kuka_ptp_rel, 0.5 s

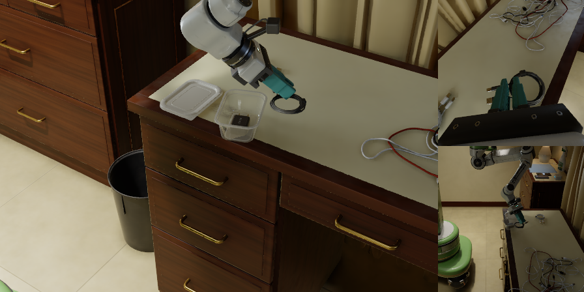R joints 11 108 118 123 -36 -60 72, 621 -422 91, 46 -57 -69, -78 -63 0, 12. Torso joints 330. Camera -319 -884 760, 65 44 -62, 55 -83 -1

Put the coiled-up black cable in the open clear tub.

PTP_REL {A1 -11.68, A2 -0.03, A3 0.81, A4 13.64, A5 11.72, A6 8.18, A7 6.84}
GRIP(0.0)
SET_torso({t1 -0.9})
